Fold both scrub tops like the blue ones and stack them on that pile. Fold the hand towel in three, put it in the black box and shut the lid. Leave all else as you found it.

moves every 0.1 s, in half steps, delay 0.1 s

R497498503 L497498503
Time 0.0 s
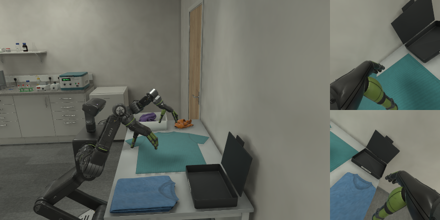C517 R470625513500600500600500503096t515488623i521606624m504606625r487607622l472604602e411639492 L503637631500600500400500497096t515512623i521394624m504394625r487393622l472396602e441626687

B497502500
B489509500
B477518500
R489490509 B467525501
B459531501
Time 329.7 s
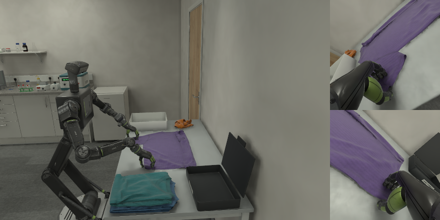C517 R464707603503600501599497516045t515517625i521577625m504577625r487577622l473579609e373660560 L425707716503600500400503497045t515483624i521423626m504423625r488423621l473421609e353653778

R499504501 L499506499
R497506500 L499506499
hold
Rt501501500
R500506500m500499500
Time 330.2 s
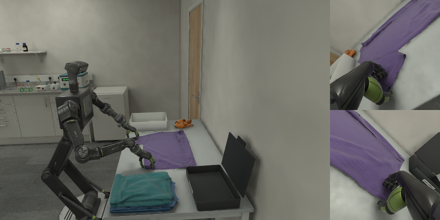C517 R464708603503600501599497516045t514517624i521577625m504577625r487577622l473579609e373661560 L425708716503600500400503497044t515483624i521424626m504424625r488423621l473421609e353654777

Lt500500501
Rt501506500i500496500m500495500r500495500l500494500 Lt500496501i500505500m500505501r500505500l500504500
Rt500506500m500495500 Lm500505500
Ri500496500m500495500r500495500l500494500 L497506500t500495500i500506500m500505500r500505500l500504500
Rt500506500i500496500m500495500r500495500l500495500 L499506501t500493500i500506500m500506500r500505500l500504500
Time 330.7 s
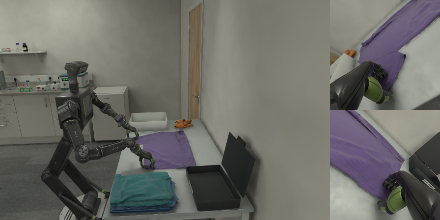C517 R464708603503600501599497516041t515518625i521574625m504573625r487573622l472574609e373661561 L425708716503600500400503497041t515482625i521427626m504427626r488427621l473424609e353654777

Ri500496500m500495500r500495500l500495500 Li500506500r500505500l500504500
Rt500506500i500496500m500495500r500495500l500495500 L499504501i500506500m500505500r500505500l500504500
Rt500507499i500496500m500495500r500495500l500495500 Lt500493500i500506500m500506500r500505500l500504500
Ri500496500m500495500r500495500l500495500 Lt500492499i500507500r500505500l500505500
Rt501507499i500496500m500495500r500495500l500495500 L500506500t500492499i500507500m500505500r500505500l500505500
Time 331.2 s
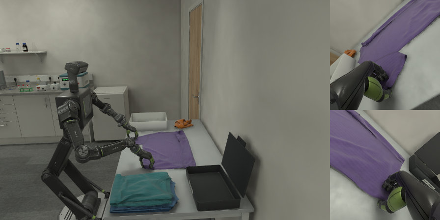C517 R464708604503600501599497516032t514520625i521568625m504567625r487566622l472567609e373661561 L424708716503600500400503497029t515477625i521434626m504434625r488434621l472429609e353653778

Rt501505500i500496500m500495500r500495500l500495500 Lt500492499i500507499m500506499r500505500l500505500
Ri500496500m500495500r500495500l500495500 Lt500495500i500507500m500505500r500505500l500506500
Rt500504500i500496500m500495500r500495500l500495500 Lt500496500i500507499m500505500r500505500l500506500
Rt500505500i500496500m500495500r500495500l500495500 Lt500496500i500506500m500504500r500505500l500506500
R496508499t500506500i500496500m500495500r500495500l500495500 Lt500495500i500507499m500505500r500505500l500506500
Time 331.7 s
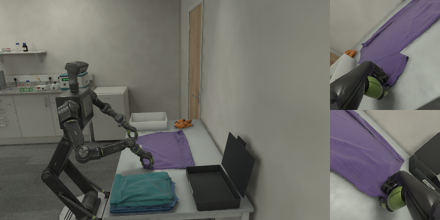C517 R465708604503600501599497516019t515527624i521562625m504560625r487558622l472559609e373661561 L425708716503600500400503497011t515468625i521443626m504442625r488441622l472438609e353654777

Rt500506500i500496500m500495500r500495500l500495500 Lt500495500i500506499m500505500r500505500l500506500
Rt500506500i500496500m500495500r500495500l500495500 Lt500495500i500507499m500505500r500505500l500506500
Rt500507500i500496501m500495500r500495500l501495500 Lt500494500m500505500r500505500l500506500
Rt500508499i500496500m500495500r500495500l501496500 Lt500493500m500505500r500505500l501506500
Rt500509499i500496500m500495500r500496500 Lt500498499i499501500m500505500r500504500
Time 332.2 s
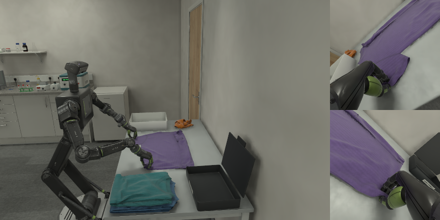C517 R464708604503600501599497516008t515531625i521556625m504553625r487551622l472552609e373661560 L425708716503600500400503497000t515464625i522449626m504448626r488449622l472447610e353654777

Rt500508500i500495500m500495500 Lt500492498i499505499m500502499
R496508499i500495500m500498500 Lt501483494i499510497m500504498
R496506499t501504499i500494499m500500499 Lt503470487i498516493m500506496
R496506499t501515496i499493498m501495498 L496504499t505458478i497523489m501510494
Rt503528489i499486494m501490496 L497502500t505457477i495523488m501511494
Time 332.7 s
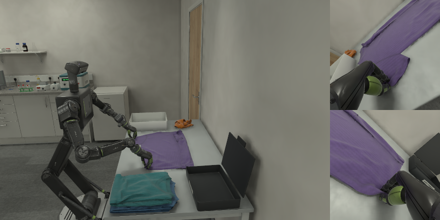C517 R464707604503600501599497517002t515535626i521553626m504551626r487547622l473549609e373661560 L425708716503600500400503497000t516463625i523449626m504450625r488453622l473451610e353654777

R496504499t505541480i498480490m501487494 Li493522489
Rt506545476i497477489m501486493 Li495524488
hold
hold
hold
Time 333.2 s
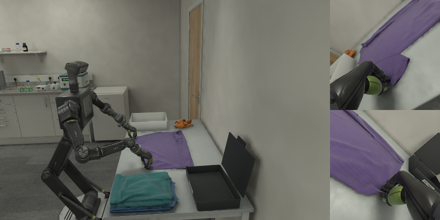C517 R464707604503600501599497516000t515536626i522551626m505550627r487547622l473549609e373661560 L425708716503600500400503497000t514461625i522448626m503451625r488453622l473451610e353654777

hold
R499494499 L499484501
R500482497 L501466501
R500474497m501485492 L503456500501498499500
R499474499 L499458499
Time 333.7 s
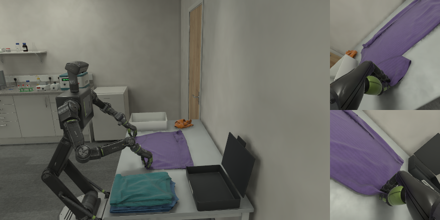C517 R465705603503600501599497516000t515536626i522551626m505551627r487547622l473549609e373660560 L425703716503600500400503497000t514461625i522448626m503451625r488453622l473451610e353653778

R497482500i497477489 L497472500
Rt506545476
hold
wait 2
R501496501 L506488500
R504492501 L516476501500502497500
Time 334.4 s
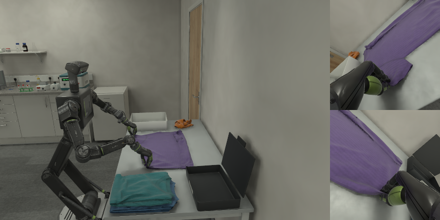C517 R464703603503600501599497516000t514535626i520550626m502550627r487547622l473549609e374659559 L425699716503600500400503496000t514461625i522448626m503451625r488453622l473451610e354651779

R507490498500502500500 L524462501
R508490500501502499500 L531454502500500497500
R510490501501502499500 L537452502498500496500
R511488503 L538452503498500496500
R513488501500502500500 L540454502
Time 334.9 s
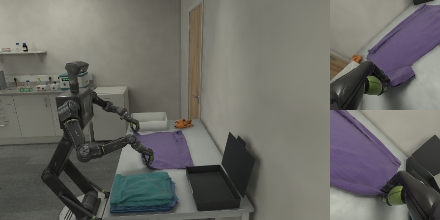C517 R467701603503600501599497515000t514535626i520550626m502550627r487547622l473549609e375659560 L433689716506600500400506497000t514461625i522448626m503451625r488453622l473451610e360650778

R511488500500504500500 L544454500
R511490500 L547454500
R511490500499502501500 L548454502e545482487
R510490501499502501500 L548456502500500500500e545482485
R510490501501504501500 L548460502500500503500
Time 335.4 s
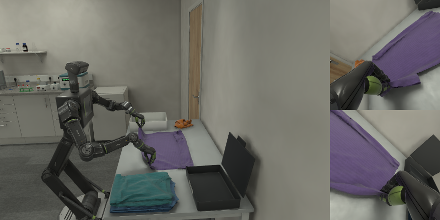C517 R471699604503600501599497513000t514535626i520550626m502550627r487547622l473549609e379658562 L445678717506600500400506497000t514461625i522448626m503451625r488453622l473451610e370647775

R511492500501504501500 L551464499
R513494498 L554466499500500503500
R511496500499502501500 L555470500
R513496501499504501500 L554472501500500503500
R513494501 L555474503500500503500
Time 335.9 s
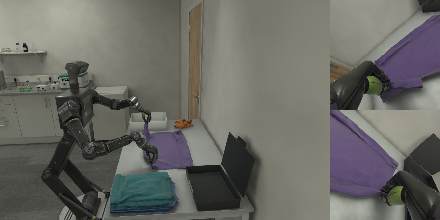C517 R474697604501600501599499510000t514535626i520550626m502551627r487547622l473549609e382657564 L460669717503600500400503497000t514461625i522448626m503451625r488453622l473451610e381644769

R513494501500502500500 L554474501500500503500
R510494501500502500500 L544480500500500503500
R507496501500502500500 L530486501
R503496500 L514492502
hold
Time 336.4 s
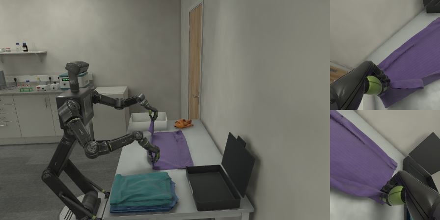C517 R478697604500600501600500508000t514535626i520550626m502551627r487547622l473549609e385657567 L473664717500600500400500497000t514461625i522448626m503451625r488453622l473451610e391640762

hold
hold
L499498499
hold
R496498502 L497498500
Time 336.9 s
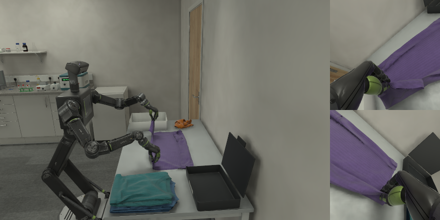C517 R478697604501600501600499508000t514535626i520550626m502551627r487547622l473549609e385657567 L473663717500600500400500497000t514461625i522448626m503451625r488453622l473451610e391640762

R493498502 L493498502 B502500500
R489498500 L489496500 B504500500
R489498500 L486498500 B506500500
R486498500 L486498500 B507500500
R482498499 L482498502 B509499500
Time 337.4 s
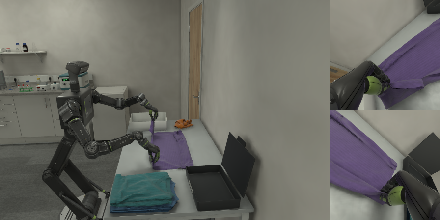C517 R478697604501600501600499508000t514535626i520550626m502551627r487547622l473549609e385657566 L473663717501600500400501497000t514461625i522448626m503451625r488453622l473451610e392640763

R479498499 L477498501 B510499500
R476498499 L476498499 B511500500
R475496501 L473498499 B512500500
R472496504500500503500 L472498504 B513499500
R472498501 L470498502 B514499500
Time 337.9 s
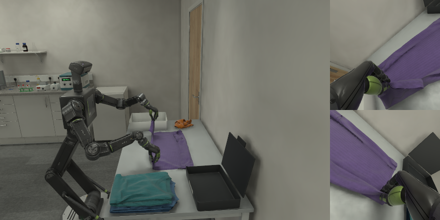C517 R478697604501600501600499508000t514535626i520550626m502551627r487547622l473549609e387658563 L473663717501600500400501497000t514461625i522448626m503451625r488453622l473451610e394641765

R469500498 L469498498 B514500500
R467498499 L467498499 B515500500
R466496504 L466498501 B516499500
R466498501 L466498501 B517499500
R465500500500500500500 L466498501500500503500e486492517 B517499500
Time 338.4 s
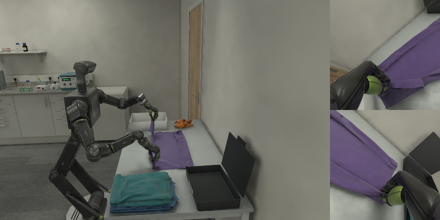C517 R478696604500600501600500508000t514535626i520550626m502551627r487547622l473549609e390659560 L473663717501600500400501497000t514461625i522448626m503451625r488453622l473451610e398642769

R465498500 L466498501e486496515 B517499499
R466498501 L463498501e483500515 B517499499
R466498501 L465498500 B516500500
R466498501 L466498501500500500500 B516500500
R466498501 L466496501 B516499500
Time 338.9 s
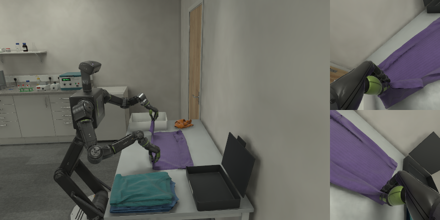C517 R478697604500600501600500508000t514535626i520550626m502551627r487547622l473549609e393659556 L473663717500600500400500497000t514461625i522448626m503451625r488453622l473451610e403641773

R469498501 L469498501 B515499500
R470498499 L470498499 B514499500
R472498501 L470498499 B514499500
R472498501 L472498501 B513500500
R476498499 L476498502 B512500500
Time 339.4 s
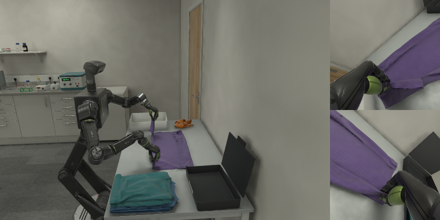C517 R478696604500600501600500508000t514535626i520550626m502551627r487547622l473549609e395659552 L473663717500600500400500497000t514461625i522448626m503451625r488453622l473451610e406641776

R477498501e488492489 L479498502 B510500500
R480498501e493492490 L480498501 B509499500
R483498500 L482498499 B508499500
R486498500 L484498499 B506500500
R490498499 L490498499 B505500500
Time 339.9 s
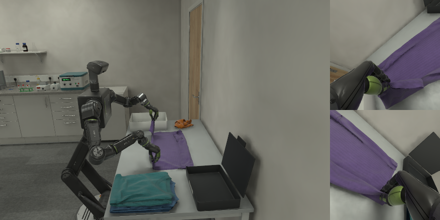C517 R478696604500600501600500508000t514535626i520550626m502551627r487547622l473549609e397657550 L473663717500600500400500497000t514461625i522448626m503451625r488453622l473451610e409641778

R492498500 L490498502
B502500500
R497498500
hold
hold
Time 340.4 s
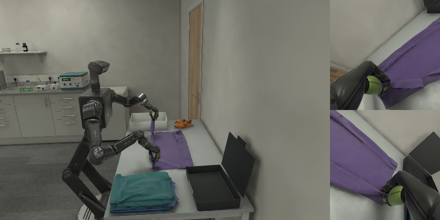C517 R478697604500600501600500508000t514535626i520550626m502551627r487547622l473549609e398657549 L474663717500600500400500497000t514461625i522448626m503451625r488453622l473451610e410640778

hold
R501498499 L511500500
R506498500500500503500 L527504501500500503500
R510500498499502504500 L544510500500500506500
R513502498499502504500 L557514501
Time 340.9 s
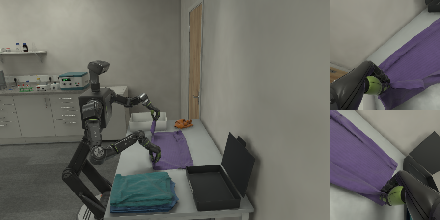C517 R479697604498600501600502508000t514535626i520550626m502551627r487547622l473549609e399657549 L478664718498600500400498497000t514461625i522448626m503451625r488453622l473451610e411641777

R514502500500502506500 L559516501499500504500
R514502500500502506500 L558518503500500506500
R513504498499502507500 L558522503500500506500
R511504500499500507500 L555524503500498506500
R511502500499500507500 L551530501500498506500
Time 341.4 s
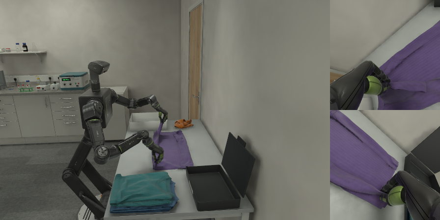C517 R483698603492600500600508506000t514535626i520550626m502551627r487547622l473549609e403658552 L494670718492600499400492497000t514461625i522448626m503451625r488453622l473451610e420643770

R511504500499502507500 L550534500502500507500
R511504503500502508500 L547540500500500508500
R511504503500502508500 L545540502499500507500
R511506500499502507500 L544544500500500506500
R510506501499502507500 L541544500500500506500
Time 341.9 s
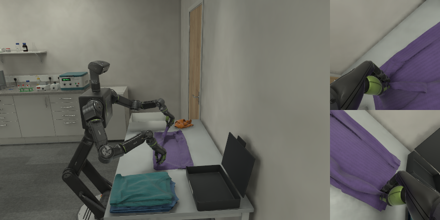C517 R486700604485599500599515504000t514535626i520550626m502551627r487547622l473549609e409659556 L507681718484599499401484497000t514461625i522448626m503451625r488453622l473451610e427644761

R508506500500502508500 L541544500500500506500
R510506501500500508500 L540546502499500507500
R510506501500500508500 L537548502500500508500
R510508501499502507500 L533548501502500507500
R508506500499502507500 L524540501502500504500
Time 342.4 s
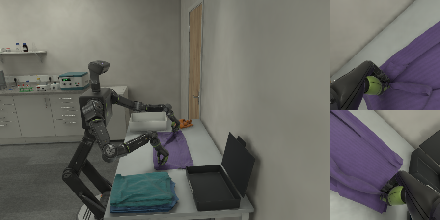C517 R489702604477597500597523503000t514535626i520550626m502551627r487547622l473549609e413659559 L518694718476597499403476497000t514461625i522448626m503451625r488453622l473451610e435645751

R504502501 L514528502500498503500
R500498500 L506512503
L500502500
R497498500 L499498501
hold
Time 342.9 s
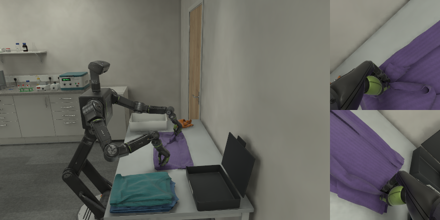C517 R490703604475597499597525503000t514535626i520550626m502551627r487547622l473549609e415659561 L521699718474597499404474496000t514461625i522448626m503451625r488453622l473451610e438645745

hold
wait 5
R499492499
R501488496 L499498501
R505482491499502501500 L500496503499502499500
R507482487
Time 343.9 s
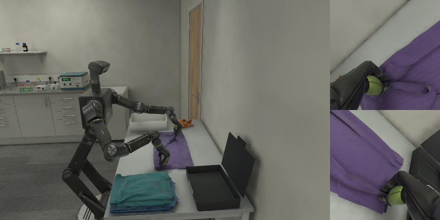C517 R490702603475597500597525503000t514535626i520550626m502551627r487547622l473549609e416659560 L521700719474597499404474496000t514460625i522448626m503451625r488453622l473451610e438645745

R511488486500500503500 L502496504
R515496484500500506500 L502498504
R515502487500500508500 L502498504
R511504491
R506500497500500503500 L499498501
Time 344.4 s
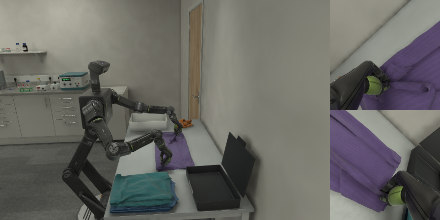C517 R494700600470595499595530502000t514535626i520550626m502551627r487547622l473549609e419656561 L522700719474597499403474497000t514460625i522448626m503451625r488453622l473451610e438644745

hold
hold
R497498500
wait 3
R499498501
R499504507 L499502499
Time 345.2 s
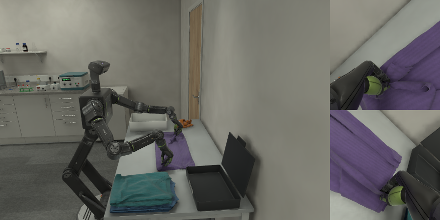C517 R495701599469595499595531502000t514535626i520550626m502551627r487547622l473549609e420656562 L522700720474597499403474497000t514460625i522448626m503451625r488453622l473451610e438644745

R500508511 L499508499
R499510513 L497510497
R500510511499500499500 L498508496
R500506508
hold
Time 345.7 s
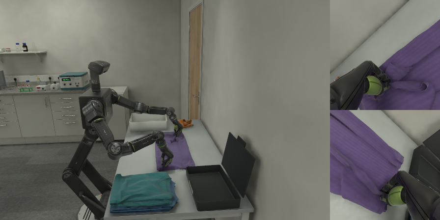C517 R495703601469595499595531502000t514535626i520550626m502551627r487547622l473549609e420657563 L523702719474597499403474497000t514460625i522448626m503451625r488453622l473451610e438645743

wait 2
R497498500
Rt505538482i499484492m502491494r500504500l498504501 Lt505467483i497519491m502505496r499496501l498496500
Rt502513494i500503499m501509499r499517502l498511502 Lt502491495i499499498m500490500r499485501l496486501
Rt501488499i501521500m500524501r498529502l499523501 Lt501516500i499480500m501477501r499475501l498476501
Rt501480499i501524500m501523499r500521500l501524499 Lt501523500i499477499m501480501r499476499l501475500
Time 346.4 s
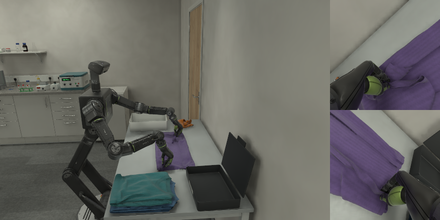C517 R495704602469595499595531502001t514537625i520553626m502553626r487552622l471553610e421658564 L523702719475597499403474497000t514460625i522447626m503448625r487448622l471447610e438645743

Rt501474500i500523499m502517498r502511498 Lt501528501i499476499m501484500r501484499
Rt500486500i500511499m502507498r502506498 Lt500514500i500489499m500491500r501492499
Rt500496500i500503500l501504500 Lt500504500i500497500l501497499
Ri500499500 Lt500499500m500497500
Rl500502500
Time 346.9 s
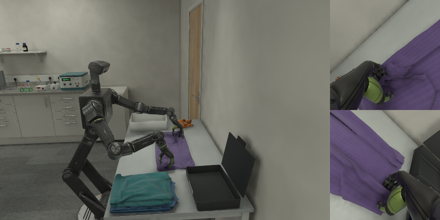C517 R495704602469595499595531502046t515516624i521578625m504576625r488576622l472577609e421658564 L523702719474597499403474497046t515484624i521422625m504425625r487424622l472422610e438645743

Ri500499500 Li500501500
hold
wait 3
R502500504501500487500 L503496500500500492500
R506504505501500476500 L510496498501500482500
R509504505502500472500 L514496497501498476500
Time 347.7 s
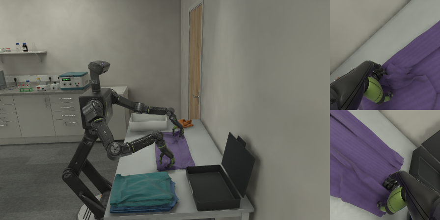C517 R496704602475597499597525502044t515517624i521576625m504576625r488577622l472579609e419658563 L524702719478598499402478497045t515483624i521424625m504424625r487423622l472421609e438645744

R513502507502500472500 L517496497501498476500
R524500506501500476500 L523498497501500479500
R533498506501500479500 L528498496502500480500
R538498506501500482500 L528498496501500482500
R538500506500500486500 L527498498500500486500e507496490
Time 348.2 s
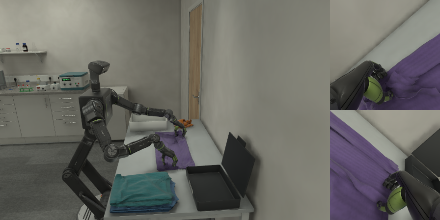C517 R504705604497600500600503502044t515517624i521576625m504576625r488577622l472579609e415661563 L531702718498600500400498497045t515483624i521424625m504424625r487423622l472421609e435648745

R538496506500500486500 L528494496500500486500e511492488
R536492506500500486500 L528490494501500484500
R531480505501500490500 L524480492500500489500
R526468505 L520468494500500494500
R518460504500500497500 L515460495501500496500
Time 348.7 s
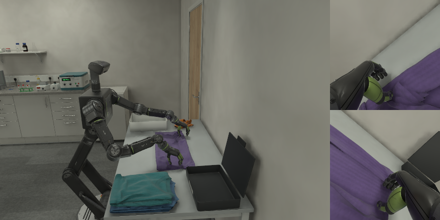C517 R514703605507600501600493502044t515517624i521576625m504576625r488577622l472579609e418662567 L539699716509600500401509497045t515483624i521424625m504424625r487423622l472421609e437647742

R514460502 L511464494501500496500
R507474501 L504476496
R501488501
hold
hold
R487482499500498500500 L493482499499504501500
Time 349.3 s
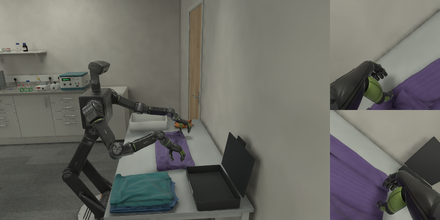C517 R517697606508600501600492502044t515517624i521576625m504576625r488577622l472579609e422660567 L541693715512599501401512497045t515483624i521424625m504424625r487423622l472421609e439645741

R477462501499496501500 L487466496500508503500
R467440499500494503500 L483446495500512506500
R462426500500492506500e502472469 L477436492500516506500
R459420497499490504500 L476428491499518507500
R459420500497490506500 L474428489500518508500
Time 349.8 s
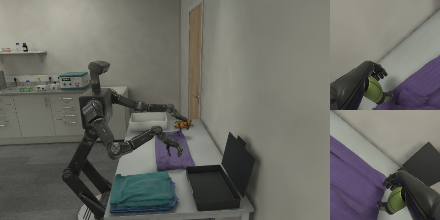C517 R511685605506600501600494507044t515517624i521576625m504576625r488577622l472579609e421656562 L538683714509600500401509505045t515483624i521424625m504424625r487423622l472421609e439642746

R458422498499490507500 L476424488500518508500
R460424495500490506500 L477430489500516508500
R466438495500492506500 L481442491500514506500
R474452498 L486458495500510506500
R486474500500498503500 L490478499500506503500
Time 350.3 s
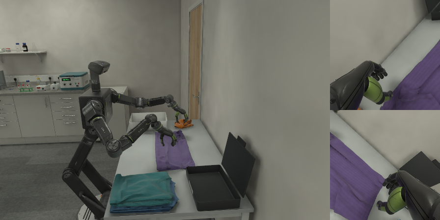C517 R500666604502600500599498515044t515517624i521576625m504576625r488577622l472579609e421649555 L532666711502600499402502521045t515483624i521424625m504424625r487423622l472421609e441635749

hold
L499498501
hold
B500499500
B502493500
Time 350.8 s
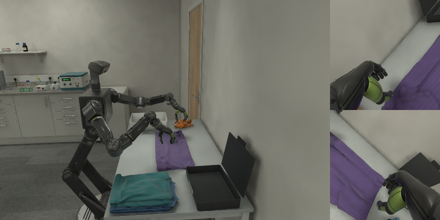C517 R499663604501600500599499516044t515517624i521576625m504576625r488577622l472579609e422647555 L531663710500600500403501523045t515483624i521424625m504424625r487423622l472421609e441634750

R497496500 B506481500
B511468501
B514457501
B516449500
B517446500
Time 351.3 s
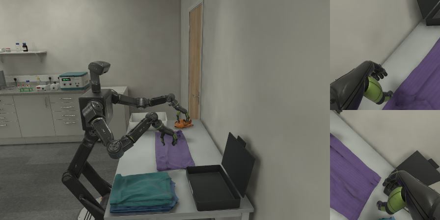C517 R503663593501600500599499516044t515517624i521576625m504576625r488577622l472579609e426647543 L536663700501600499403501523045t515483624i521424625m504424625r487423622l472421609e446634737

B517447501
B515451501
B513459501
B510470500
B506483500
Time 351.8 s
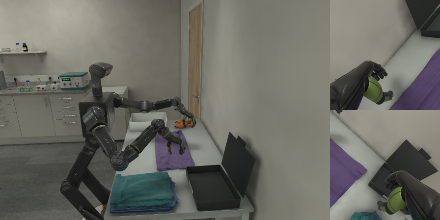C517 R513663565501600501599499516044t515517624i521576625m504576625r488577622l472579609e436647516 L545663672500600500403500523045t515483624i521424625m504424625r487423622l472421609e454634711

hold
hold
hold
hold
hold
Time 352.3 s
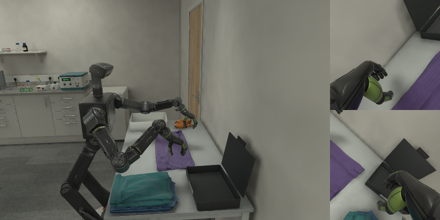C517 R514663563501600500599499517044t515517624i521576625m504576625r488577622l472579609e438647512 L546663669501600499403501523045t515483624i521424625m504424625r487423622l472421609e456634708

hold
hold
hold
hold
hold
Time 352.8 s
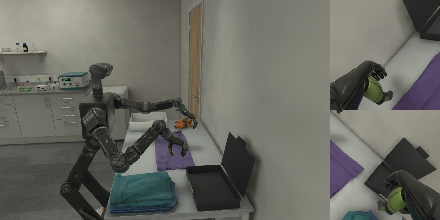C517 R515663562501600500599499516044t515517624i521576625m504576625r488577622l472579609e438647512 L547663668500600500403501523045t515483624i521424625m504424625r487423622l472421609e456634707

R488498513t500496500i500504500m500504500r500504500l500504500 L497498477500498500500t500504500i500496500m500496500r500496500l500496500
R477500525 L494500451
R464502538500500497500t500497500 L489502424501496501500
R455504551 L485506408501494501500
R451510558500500497500 L484508397500492503500
